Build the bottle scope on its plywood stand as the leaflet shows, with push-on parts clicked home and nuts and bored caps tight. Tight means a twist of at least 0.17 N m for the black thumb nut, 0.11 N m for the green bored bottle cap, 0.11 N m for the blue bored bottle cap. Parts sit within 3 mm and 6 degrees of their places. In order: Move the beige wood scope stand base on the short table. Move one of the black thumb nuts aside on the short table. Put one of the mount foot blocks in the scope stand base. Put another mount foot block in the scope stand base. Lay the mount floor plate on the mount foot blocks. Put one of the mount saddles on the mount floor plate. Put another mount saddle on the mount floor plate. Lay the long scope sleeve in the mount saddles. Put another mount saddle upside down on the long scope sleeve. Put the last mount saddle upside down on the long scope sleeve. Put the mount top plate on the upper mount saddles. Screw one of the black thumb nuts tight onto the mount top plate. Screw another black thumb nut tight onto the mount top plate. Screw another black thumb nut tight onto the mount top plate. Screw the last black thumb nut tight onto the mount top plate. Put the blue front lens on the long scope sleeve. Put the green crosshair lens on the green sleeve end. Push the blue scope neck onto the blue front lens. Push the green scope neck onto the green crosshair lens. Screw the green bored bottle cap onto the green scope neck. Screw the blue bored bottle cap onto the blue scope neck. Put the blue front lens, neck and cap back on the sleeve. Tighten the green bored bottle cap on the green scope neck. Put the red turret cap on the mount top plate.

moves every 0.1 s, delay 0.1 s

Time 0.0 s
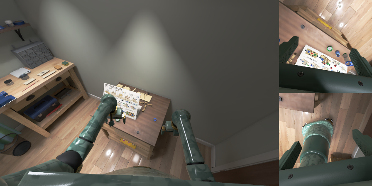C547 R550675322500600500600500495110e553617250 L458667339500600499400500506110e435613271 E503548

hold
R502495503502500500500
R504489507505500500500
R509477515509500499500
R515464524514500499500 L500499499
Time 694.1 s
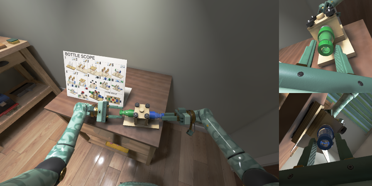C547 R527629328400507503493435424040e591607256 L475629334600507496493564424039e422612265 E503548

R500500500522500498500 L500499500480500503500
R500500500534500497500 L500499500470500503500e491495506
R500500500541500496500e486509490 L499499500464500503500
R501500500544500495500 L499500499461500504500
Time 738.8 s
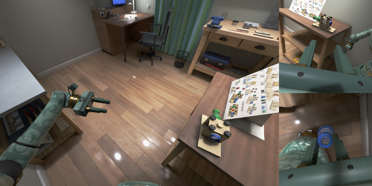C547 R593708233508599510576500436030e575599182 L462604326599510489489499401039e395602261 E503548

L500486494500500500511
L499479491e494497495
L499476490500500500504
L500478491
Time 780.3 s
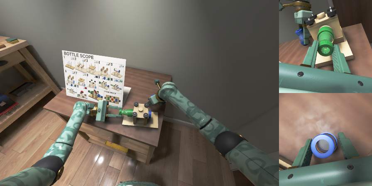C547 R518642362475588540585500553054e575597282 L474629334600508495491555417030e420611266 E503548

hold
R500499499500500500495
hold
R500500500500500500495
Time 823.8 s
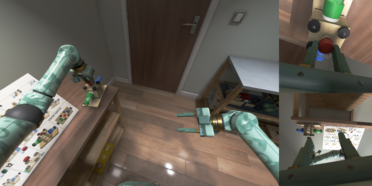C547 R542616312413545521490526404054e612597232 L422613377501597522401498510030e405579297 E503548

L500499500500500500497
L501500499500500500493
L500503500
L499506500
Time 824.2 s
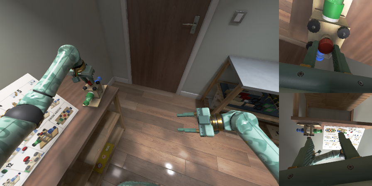C547 R542616312413545521490526404054e612597232 L422614377501597522401499510030e405579297 E503548

L499507500
L500507500
L500507500
L500507500
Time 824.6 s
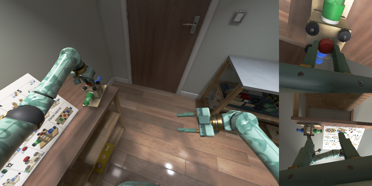C547 R542616312413545521490526404054e612597232 L422617378501598522401499510030e405580297 E503548

L500506500
L500504499
L500504500
hold
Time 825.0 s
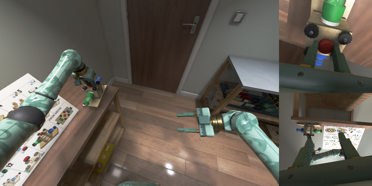C547 R542616312413545521490526404054e612597232 L422619378501597523401498510030e405581297 E503548

L500503500
hold
L500503500500500500509
L500501500
L500498499
L500497499
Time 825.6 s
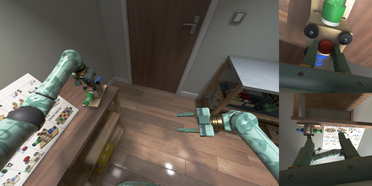C547 R542616312413545521490526404054e612597232 L422619378501597523401498510031e405581297 E503548

hold
hold
hold
L500495500500500500505
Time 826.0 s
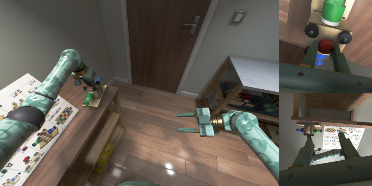C547 R542615312413545521490526404054e612597232 L422618378501597522401498510030e405581297 E503548

L500490500
L500488499
L500489499
L500493500
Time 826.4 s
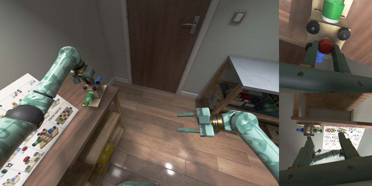C547 R542616312413545521490526404054e612597232 L422614377501597523401498510030e405579297 E503548

hold
hold
L499503500502500500492
L499506499503500500500
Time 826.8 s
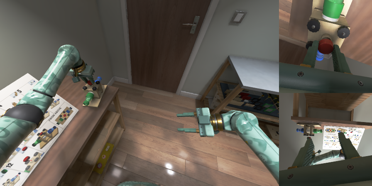C547 R542616312413545521490526404054e612597232 L422614378501597523401498510030e404579297 E503548

L500507499
L500507500
L500507500
L500507499
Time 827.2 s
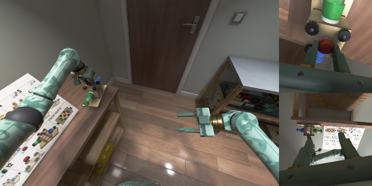C547 R542616312413545521490526404054e612597232 L422617378501597525401498510030e404581296 E503548

L500505499
L500504500
L500503500
L500504500
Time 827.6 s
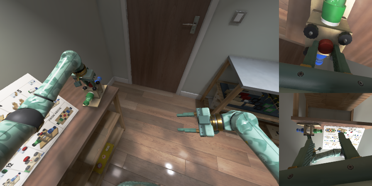C547 R542616312413545521490526404054e612597232 L422619378501597525400498510030e404582296 E503548

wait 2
L500502499
L500501499
L500500499
L500499500
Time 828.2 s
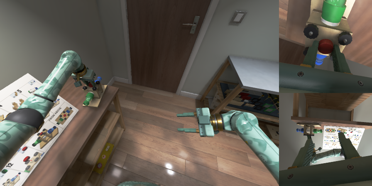C547 R542616312413545521490526404054e612597232 L422619378501597525401498510030e404582295 E503548

hold
hold
hold
L500498499
hold
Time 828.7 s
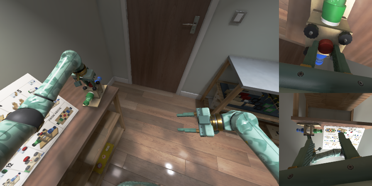C547 R542615312413545521490526404054e612597232 L422619378501597525401498510030e404581296 E503548

hold
hold
L500495500
L500490500
L500488500
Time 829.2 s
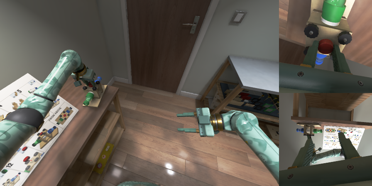C547 R542616312413545521490526404054e612597232 L422617378501597525401498510030e404581296 E503548

L500489499
L500493499
hold
L500500500
